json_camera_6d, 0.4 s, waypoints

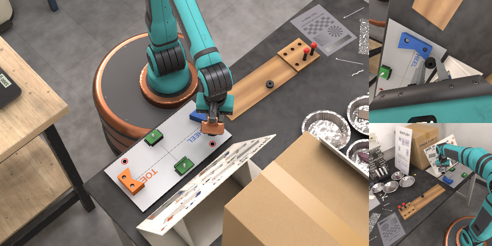R 97 -10 1659, 4 50 86, 99 7 -9, 27. Camera 1528, -4 -51 -86
{"arm": {"position": [0.097, -0.010, 1.659], "rotation": [0.110, -0.863, 0.494, 0.993, 0.073, -0.093], "gripper": 0.027}}

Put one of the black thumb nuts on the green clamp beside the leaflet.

{"arm": {"position": [0.015, 0.086, 1.616], "rotation": [0.170, -0.852, 0.495, 0.985, 0.127, -0.119], "gripper": 0.000}}
